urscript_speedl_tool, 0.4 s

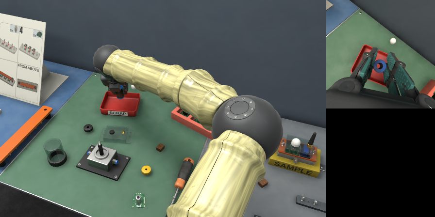R -158 699 862, -2 84 55, 100 1 2, 25. Camera 1613, -1 68 73, 100 1 0

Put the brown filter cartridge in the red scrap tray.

speedl(in_tool([-0.008, 0.001, 0.012, 0.00, 0.00, 0.00]), a=5)
rq_move(255)
